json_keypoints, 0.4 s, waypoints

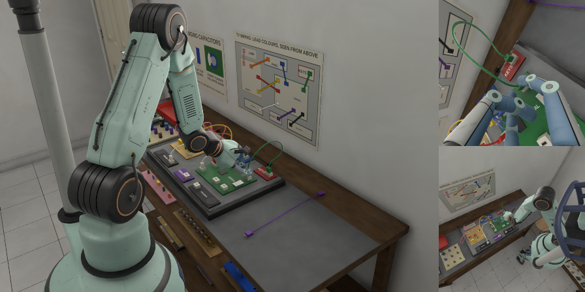R 478 184 92, 73 0 -68, -68 1 -73, 30, tips 0 28 102, 18 9 146, -17 10 146. Base. Camera -115 -676 758, 43 76 -49, 84 -53 -8
{"arm": {"points": [390.5, 184.1, 174.6, 494.9, 183.9, 110.5, 461.0, 184.2, 74.4], "thumb": [0.0, 28.3, 102.2], "index": [18.0, 9.0, 146.3], "middle": [-17.3, 9.8, 146.2]}, "base": [0.0, 0.0, 0.000]}

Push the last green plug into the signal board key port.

{"arm": {"points": [390.6, 184.1, 174.5, 491.7, 183.8, 106.9, 464.5, 184.1, 77.9], "thumb": [0.0, 28.5, 101.5], "index": [11.4, 6.0, 147.3], "middle": [-10.6, 6.0, 147.3]}, "base": [-0.1, -0.1, 0.000]}
